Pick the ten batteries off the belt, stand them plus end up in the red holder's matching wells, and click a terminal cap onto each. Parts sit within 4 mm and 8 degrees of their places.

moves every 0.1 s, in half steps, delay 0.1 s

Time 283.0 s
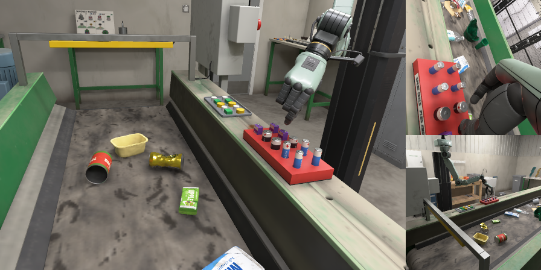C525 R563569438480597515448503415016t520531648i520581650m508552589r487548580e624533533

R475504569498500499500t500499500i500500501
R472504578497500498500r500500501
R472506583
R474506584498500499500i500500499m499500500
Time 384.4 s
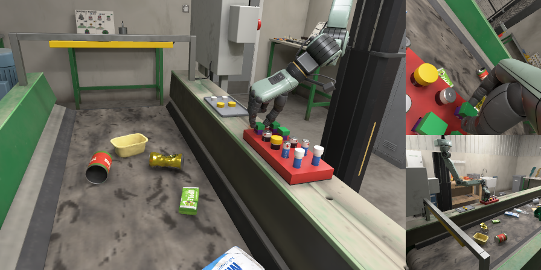C525 R548583456489596526403496474012t519534649i521576651m509554578r486551570e622531530

Rt500496499i499506499m499500502r500499503
Rt500498499i499504499m499501504r500498506
Rt501500500m499499508r500498507
Rt501501500m500499505r500499506
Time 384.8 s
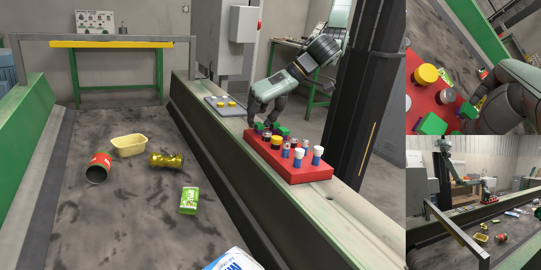C525 R548583456489596526403496474016t519531649i520580650m508553584r486549577e622531530

R500496500m500500503
R500490500t500501500m500500503
R500480500r500500501
R500472500
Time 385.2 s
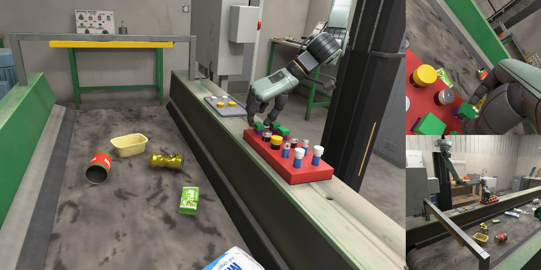C525 R548580456489596526403496474015t520532649i520580650m508553588r486549579e622530529

R500468500i500499500m500500502
R499470502
R499480502
R500494500
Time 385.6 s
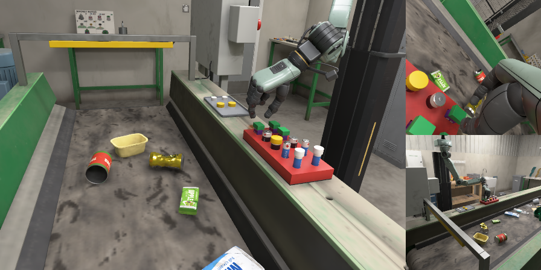C525 R548574456489596526403496474015t520532649i520580650m508553589r486549579e621530529

hold
hold
R497496505501498498500t500498500i500502500
R494492515502496497500t500496500i500504500
R486490529501492494500i499504500
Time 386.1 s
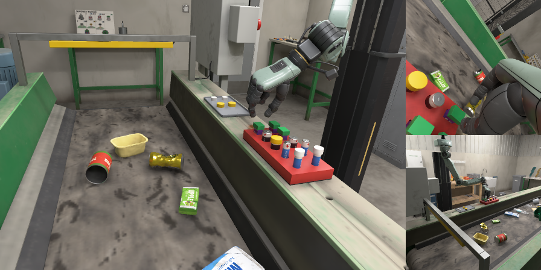C525 R547574457489596526404497473016t520531649i520581650m508553589r486549579e621531530

R482488540502488492500
R477488554503484490500
R475492562502480488500
R473500565502478488500
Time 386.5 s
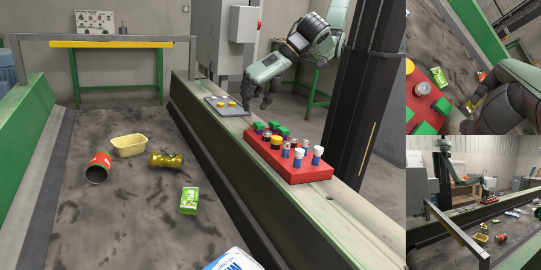C525 R543571467493596527407504463021t519528649i520584650m508553589r486549579e620533538

R473504565501478489500
R476508564500478491500
R476510567499476493500
R479512571499476493500
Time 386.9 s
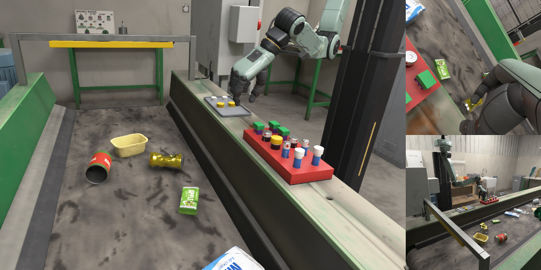C525 R537573481496596527416511447021t519528649i520584650m508553589r486549579e620536547

R481514572498478495500
R482512570497478498500
R483510568497478498500
R484512569496480500500
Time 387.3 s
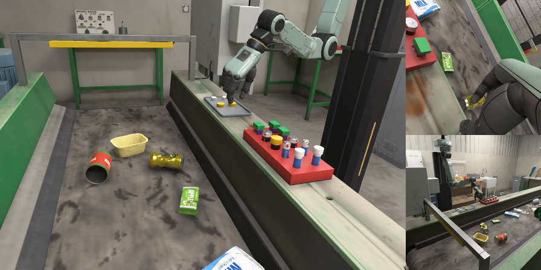C525 R533575497494597524427512432021t519528649i520584650m508553589r486549579e623538556

R484514569496480503500
R485512567496480503500
R487508568495482504500
R488508567494484506500
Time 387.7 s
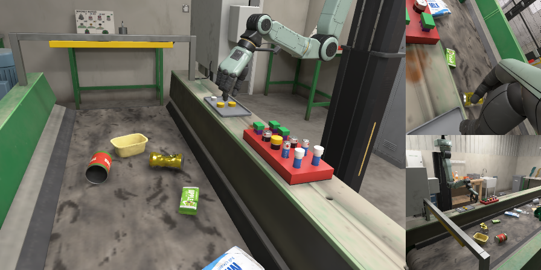C525 R528578514489598518440508420021t519528649i520584650m508553589r486549579e627539563

R489510565495484509500
R490512563495486509500
R491514561495488509500
R492518551498490508500
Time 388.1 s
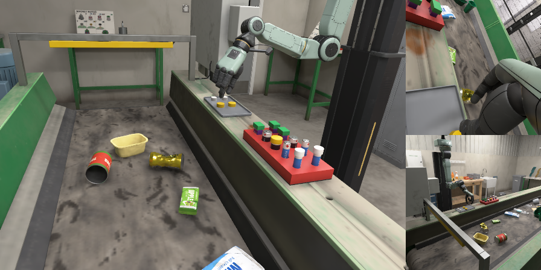C525 R526580526482597512449501414021t519528649i520584650m508553589r486549579e631540567

R493524537498492508500
R495528522
R498528512501498503500
R499520506
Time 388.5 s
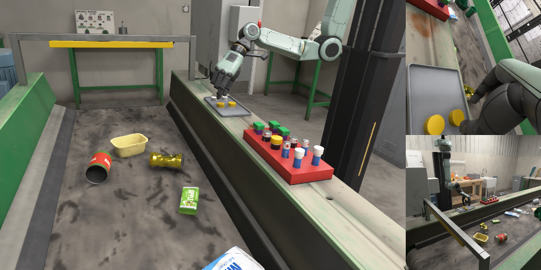C525 R524585534476597510453497412021t519528649i520584650m508553589r486549579e633540568

R501514503
hold
hold
hold
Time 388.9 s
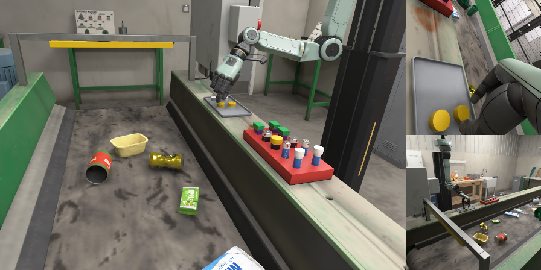C525 R524588534476597510453497412021t519528649i520584650m508553589r486549579e633540568

R497504501
R497510501
R497514501
R497514501
R499512502
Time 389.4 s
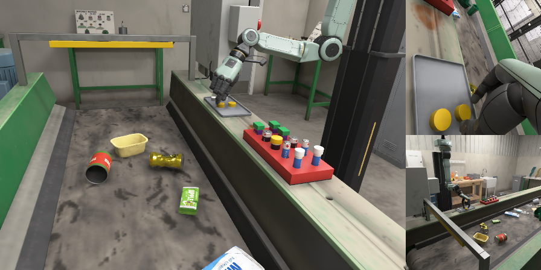C525 R524590534476597510453497412021t519528649i520584650m508553589r486549579e633540568

R500512500
R500510500
R500506500
hold
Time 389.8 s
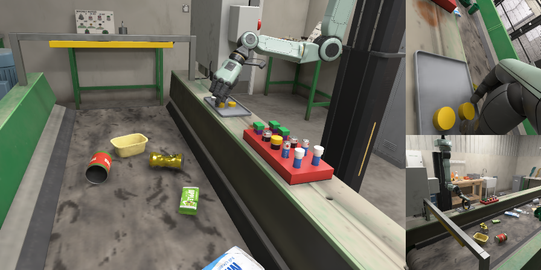C525 R524593534476597510453497412021t519528649i520584650m508553589r486549579e633540568

R502502501
Rt500503500i500499500
Rt500506500i500496500
Rt500506500
Rt500506500i500495500
